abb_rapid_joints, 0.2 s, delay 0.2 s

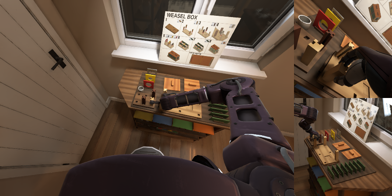R joints 74 30 -122 106 22 -71 118, 465 -93 108, 1 -1 -100, 98 -21 1, 29, tips 12 18 105, 20 59 106, 5 60 106, -9 35 49, -18 34 45. Torso joints 816. Base. Head 3 58. Camera 120 2 722, 52 3 -85, 5 -100 0
MoveAbsJ [74.1,29.9,-121.9,106.1,22.3,-71.3,118.4], vmax, fine, tool0;
g_MoveTo 28.9;
Set_thumb [11.8,18.1,105.3];
Set_index [20.2,59.2,105.8];
Set_middle [4.9,60.0,105.6];
Set_ring [-8.5,34.6,49.4];
Set_little [-18.1,34.2,44.6];
Set_torso [816.3];
Set_base [0.0,0.0,0.0];
Set_head [3.1,58.5];

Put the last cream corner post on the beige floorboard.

MoveAbsJ [74.5,30.1,-121.8,106.7,22.7,-71.7,118.2], vmax, fine, tool0;
g_MoveTo 34.6;
Set_thumb [12.8,15.1,104.3];
Set_index [20.3,62.4,105.8];
Set_middle [4.9,62.8,105.6];
Set_ring [-8.5,34.5,52.7];
Set_little [-17.2,32.2,48.1];
